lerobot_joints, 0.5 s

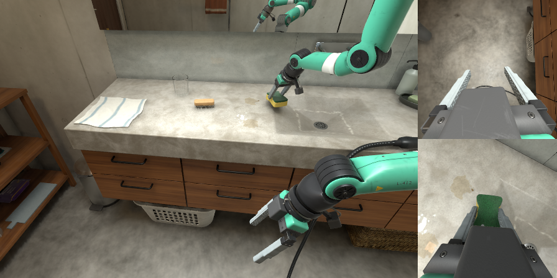R joints 56 -5 85 -10 -51 20, 168 -505 955, 16 -47 -87, -95 -32 0, 48. L joints 0 -9 89 0 -52 0, 329 200 956, 48 0 -88, 0 -100 0, 80. Torso joints 550. Base. Camera 414 494 1482, 6 -78 -62, -100 -5 -2
{"right_j1.pos": 55.9, "right_j2.pos": -5.4, "right_j3.pos": 85.1, "right_j4.pos": -9.8, "right_j5.pos": -51.0, "right_j6.pos": 19.8, "right_grip.pos": 59, "left_j1.pos": -0.1, "left_j2.pos": -8.8, "left_j3.pos": 89.4, "left_j4.pos": -0.1, "left_j5.pos": -52.0, "left_j6.pos": 0.1, "left_grip.pos": 100, "t1.pos": 549.7, "forward.pos": 0.0, "left.pos": 0.0, "turn_left.pos": 0.0}

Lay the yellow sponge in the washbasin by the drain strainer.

{"right_j1.pos": 73.0, "right_j2.pos": -19.2, "right_j3.pos": 91.9, "right_j4.pos": -16.8, "right_j5.pos": -46.0, "right_j6.pos": 32.9, "right_grip.pos": 58, "left_j1.pos": 0.0, "left_j2.pos": -8.8, "left_j3.pos": 89.4, "left_j4.pos": 0.0, "left_j5.pos": -51.9, "left_j6.pos": 0.0, "left_grip.pos": 100, "t1.pos": 549.7, "forward.pos": 0.1, "left.pos": 0.1, "turn_left.pos": 0.0}
